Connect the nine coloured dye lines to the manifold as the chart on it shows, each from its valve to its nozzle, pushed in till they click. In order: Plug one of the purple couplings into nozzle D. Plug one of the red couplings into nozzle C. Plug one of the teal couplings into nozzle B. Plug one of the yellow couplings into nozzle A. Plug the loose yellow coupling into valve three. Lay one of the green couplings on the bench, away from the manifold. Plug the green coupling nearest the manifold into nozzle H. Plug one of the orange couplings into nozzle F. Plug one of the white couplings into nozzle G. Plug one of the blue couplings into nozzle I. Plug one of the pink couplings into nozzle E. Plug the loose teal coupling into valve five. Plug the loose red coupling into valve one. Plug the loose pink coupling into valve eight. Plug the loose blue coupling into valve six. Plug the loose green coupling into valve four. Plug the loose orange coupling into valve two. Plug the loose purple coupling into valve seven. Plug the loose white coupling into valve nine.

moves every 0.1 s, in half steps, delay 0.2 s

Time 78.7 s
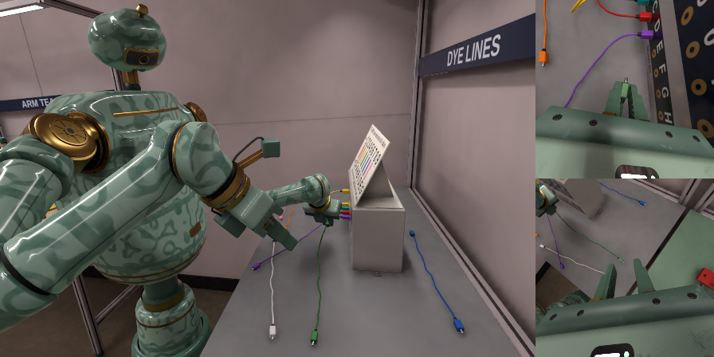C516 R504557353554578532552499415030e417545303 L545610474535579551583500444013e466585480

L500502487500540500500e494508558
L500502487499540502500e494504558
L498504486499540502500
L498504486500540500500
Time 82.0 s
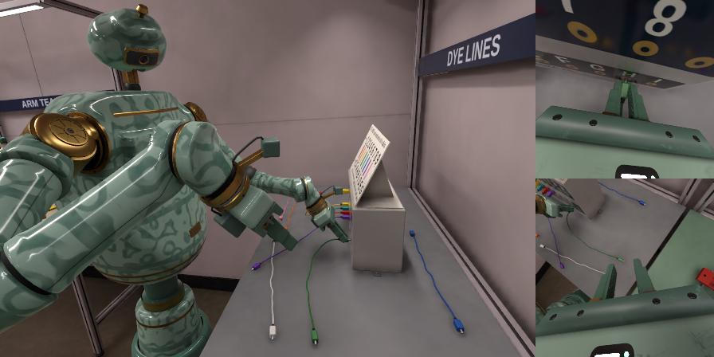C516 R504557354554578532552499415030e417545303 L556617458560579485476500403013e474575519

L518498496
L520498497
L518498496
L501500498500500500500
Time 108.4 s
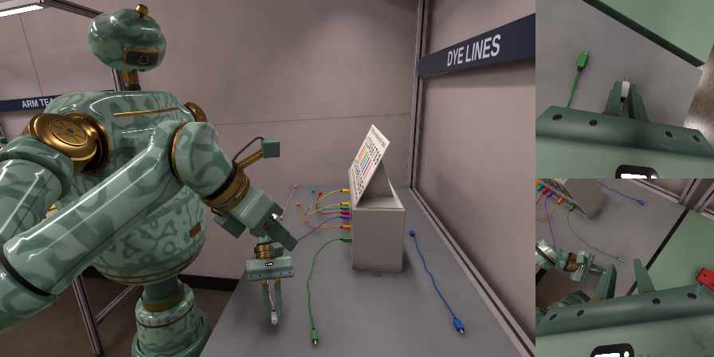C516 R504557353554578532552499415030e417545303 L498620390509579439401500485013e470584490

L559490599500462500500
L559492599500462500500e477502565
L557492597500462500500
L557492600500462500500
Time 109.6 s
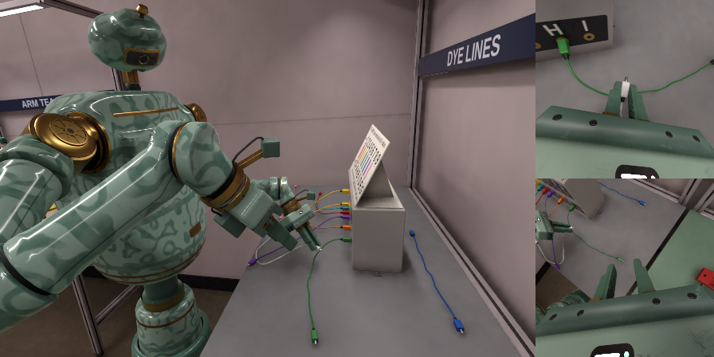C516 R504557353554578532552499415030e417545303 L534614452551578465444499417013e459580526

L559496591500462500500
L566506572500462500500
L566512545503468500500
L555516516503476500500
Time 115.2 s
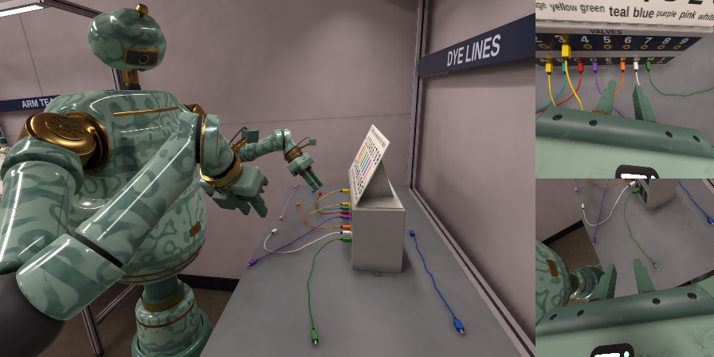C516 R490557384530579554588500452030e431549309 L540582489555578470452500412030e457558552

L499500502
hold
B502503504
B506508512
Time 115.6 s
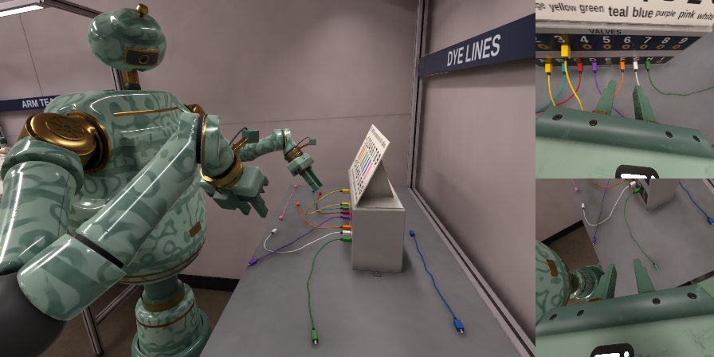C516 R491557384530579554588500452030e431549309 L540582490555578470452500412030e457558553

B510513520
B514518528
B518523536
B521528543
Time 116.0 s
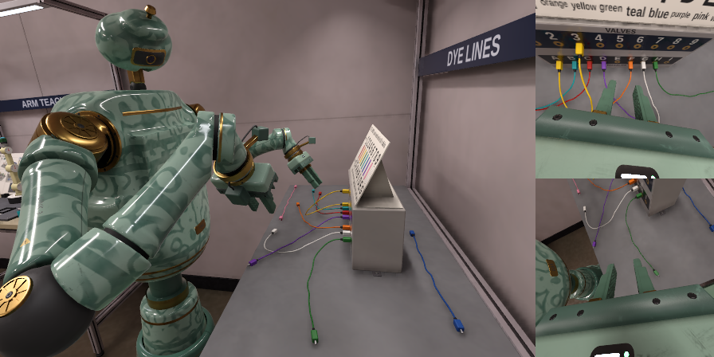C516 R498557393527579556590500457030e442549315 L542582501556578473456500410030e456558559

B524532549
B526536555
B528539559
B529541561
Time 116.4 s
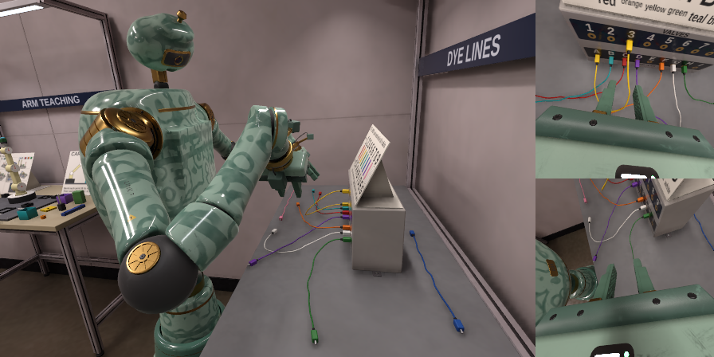C516 R518557420517579559596500472030e471549331 L544582534560578482472500404030e450558575

B530542563
B530543564
B530542563
B529540561
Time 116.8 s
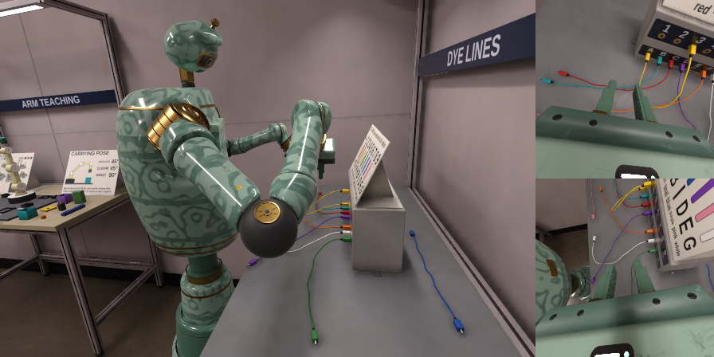C516 R533557451508579561599500488030e505549359 L540582567562578492487500401030e440558595

B527538558
B525535553
B523532548
B521528542
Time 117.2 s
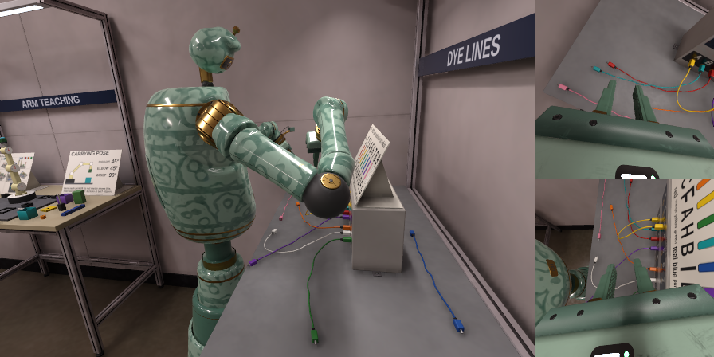C516 R543557485497579561600500505030e531549390 L530582601563578503504500400030e427558612

B517523535
B513517526
B509511518
B505506509
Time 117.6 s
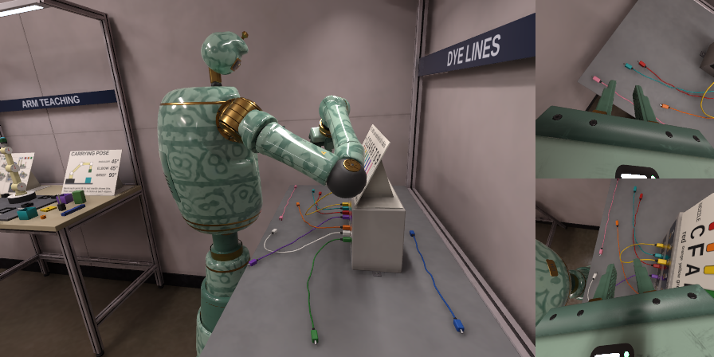C516 R546557508491579561599500515030e544549411 L522582622562578509515500401030e417558621

hold
hold
R501496496500502500500
R512482481497510500500
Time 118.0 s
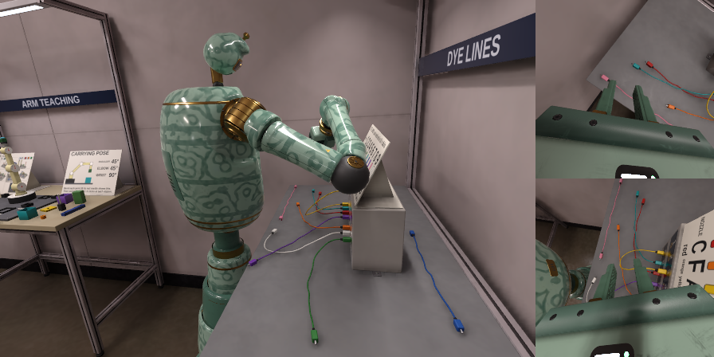C516 R547557511490579561599500517030e546549415 L520582624562578510516500401030e416558622

R528466463494518501500
R541448441490528500500
R549438427489534502500
R553432422489536502500
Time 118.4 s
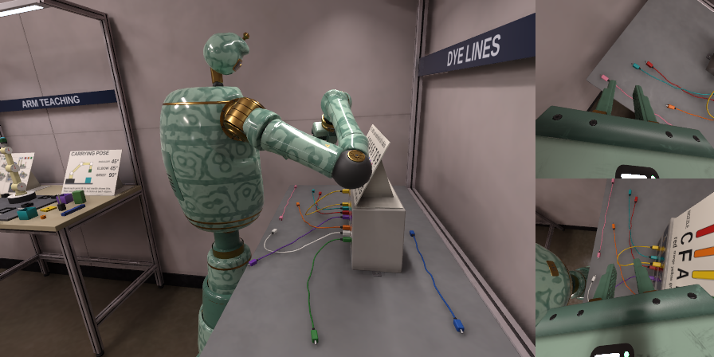C516 R552550504497581558600500504030e546541409 L520582624562578510516500401030e416558622

R553432422489538502500
R554432421486538502500
R551436421486538502500
R537452428489538504500
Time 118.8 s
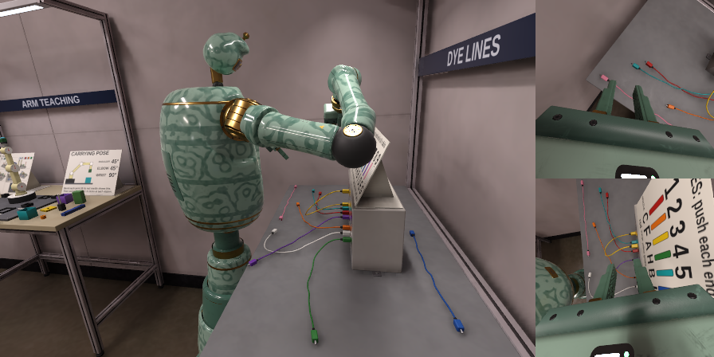C516 R564534485512586549597501474030e543526398 L520582624562578510516500401030e416558622

R520470430491538506500
R502490434491538508500
R489502437493538510500
R484508438493538510500
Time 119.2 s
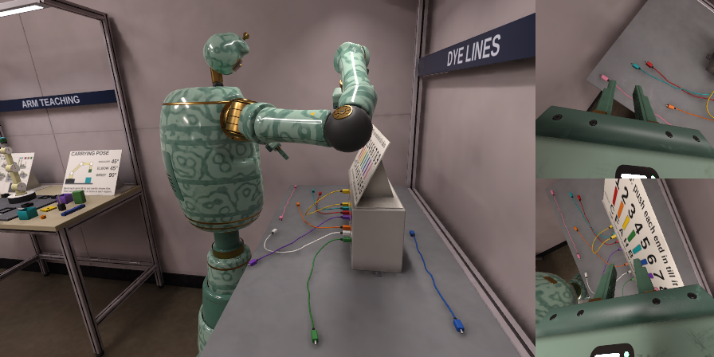C516 R567529470520590539586503448030e537517391 L520582624562578510516500401030e416558622

R483510440493538510500
R483510440492538511500
R483510440492538511500
R483508440493536510500
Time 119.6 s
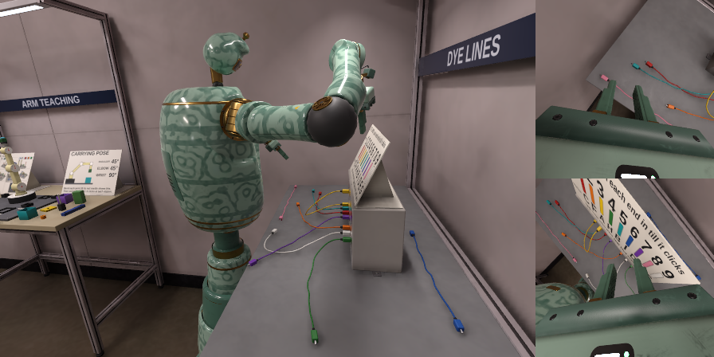C516 R564531459523593530570505429030e527513383 L520582624562578510516500401030e416558622

R481510438494538511500
R481508438494538511500
R481508438493538510500
R483508440493536510500
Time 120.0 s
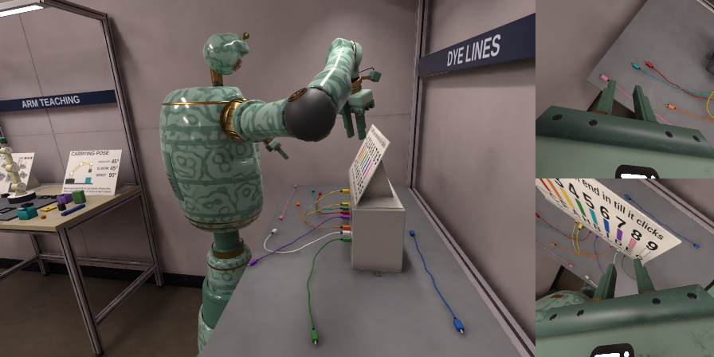C516 R560533445523596518544506411030e515508377 L520582624562578510516500401030e416558622

R481508441493536512500
R480508440493538512500
R481508438493538510500
R481508438493538510500
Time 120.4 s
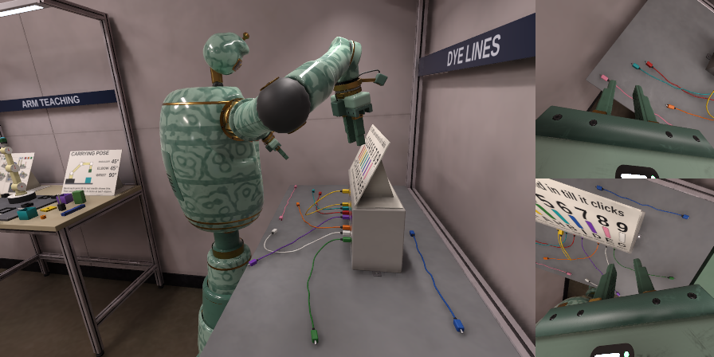C516 R556535432519598508518505402030e504503374 L520582624562578510516500401030e416558622

R483510440493538510500
R487520440494538508500
R493536440495538504500
R504556438494538498500e464508495
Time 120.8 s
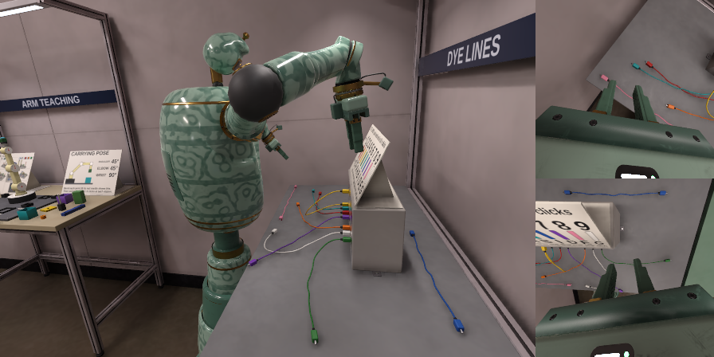C516 R553537421514599500494501400030e493497373 L520582624562578510516500401030e416558622

R511572438492538494500e474518495
R515582439493538492500e480516497
R517584440493538492500e485516496
R517582440493538492500e491514496
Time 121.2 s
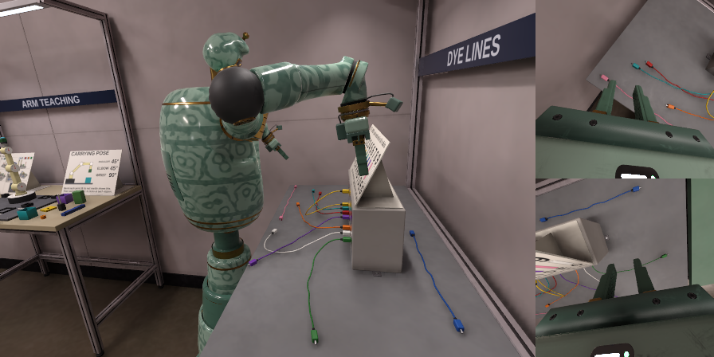C516 R555552408515598492466498406030e486499372 L520582624562578510516500401030e416558622

R517584440493538490500e501516498
R515584439493538490500e504514498
R515584439494538491500e511514498
R515584439493538492500e521516498
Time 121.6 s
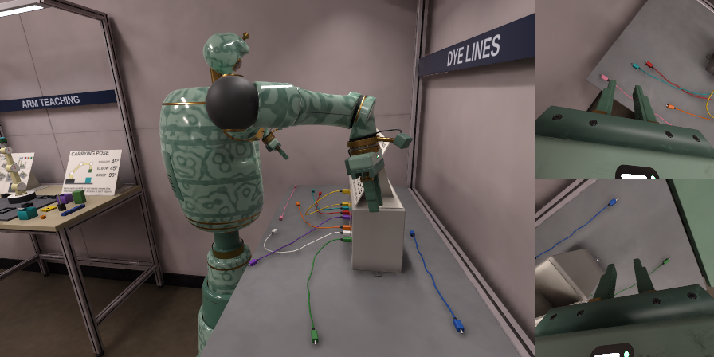C516 R558570395517597483441496419030e486502372 L520582624562578510516500401030e416557622

R517584440493538492500e528518499
R517582440493538490500e534518501
R515584439493538490500e539520502
R515584439493538492500e543522502
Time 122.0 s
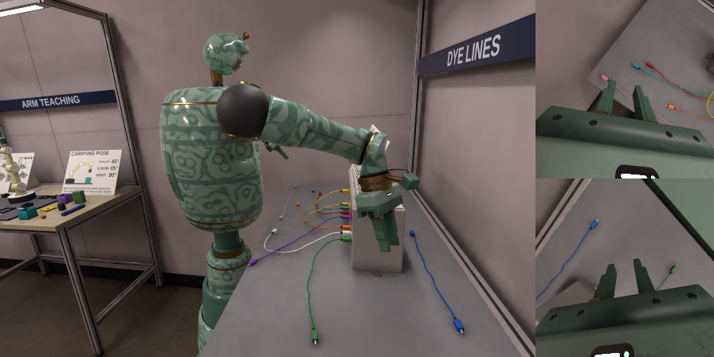C516 R562590380516595472419497442030e491506372 L520582624562578510516500401030e416558622

R517582443493538492500
R526574455493538492500
R538560473492538494500
R556542499491540496500
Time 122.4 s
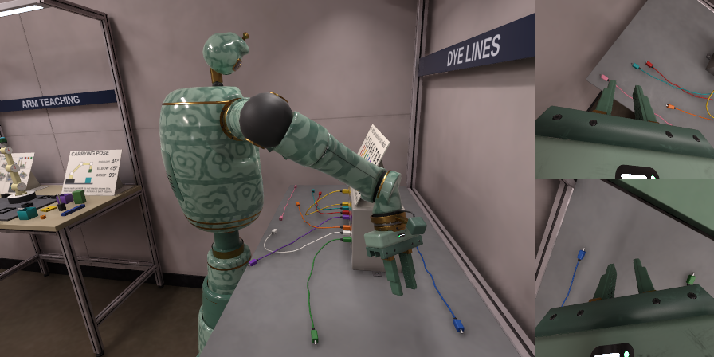C516 R565605370512593465407499463030e502511373 L520582624562578510516500401030e416558622

R570526523491540498500
R581518535491538498500
R580516537491538498500
R580516537491538498500
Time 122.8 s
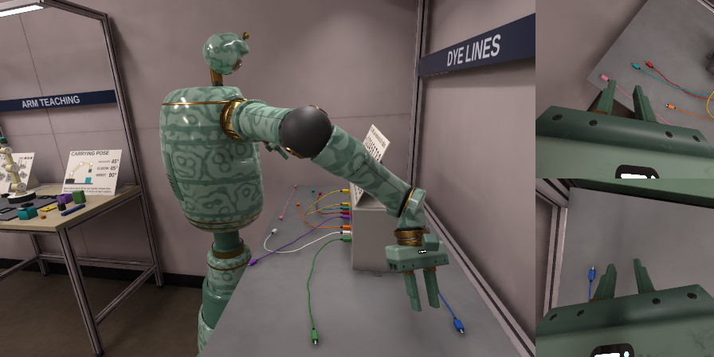C516 R578612372503590457400499491030e521519380 L520582624562578510516500401030e416558622

R575514536493536500500
R563512532493530500500
R546508525496522499500
R523504512497512498500
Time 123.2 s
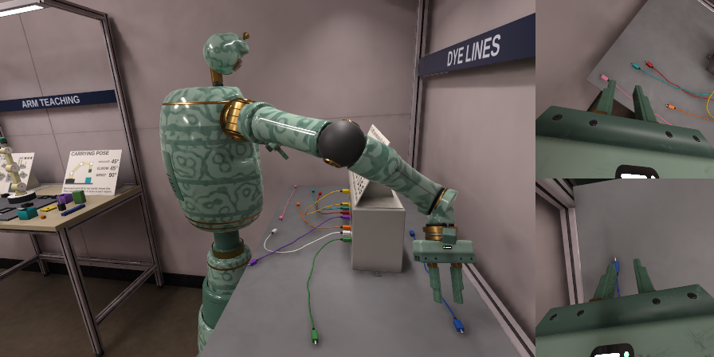C516 R595615380490588453402499520030e539527394 L520582624562578510516500401030e416558622

hold
R500500500
hold
R500502500
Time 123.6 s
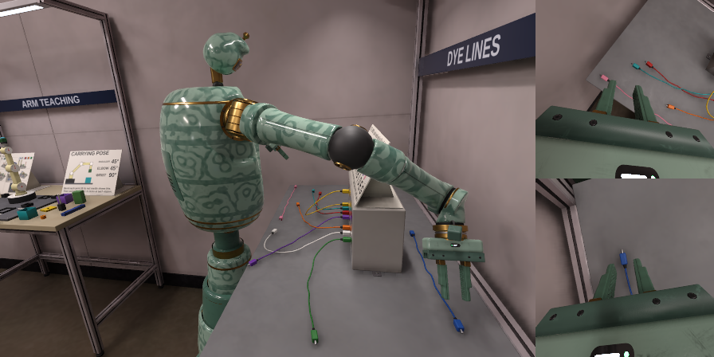C516 R596616381489587453403500523030e542529397 L520582624562578510516500401030e416558622

R501514496
R500530490
R499546484502502501500e516524525
R499554482
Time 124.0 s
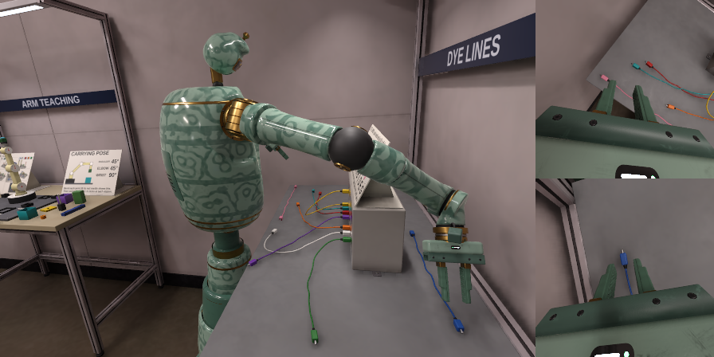C516 R597619380489587453403500523030e542531399 L520582624562578510516500401030e416558622

R502544484500502500500
R500530490
R499514494
hold
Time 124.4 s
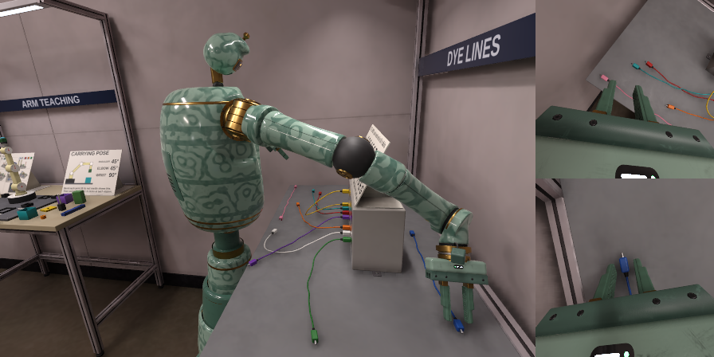C516 R597628377488588453403499524030e545537405 L520582624562578510516500401030e416558622

hold
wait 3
R502500501
hold
R500498503
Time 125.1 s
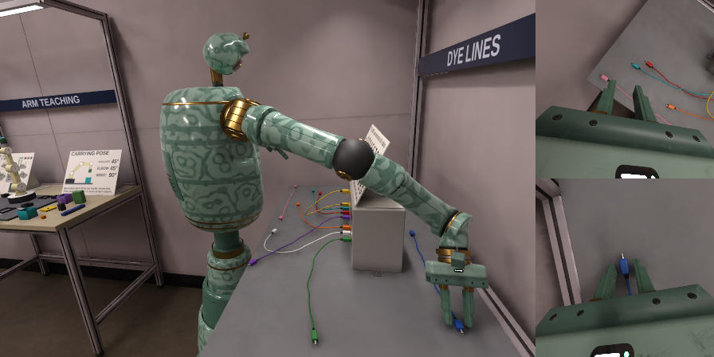C516 R597629376488588453403500524030e545537405 L520582624562578510516500401030e416558622

hold
hold
R500500500500500500470
hold
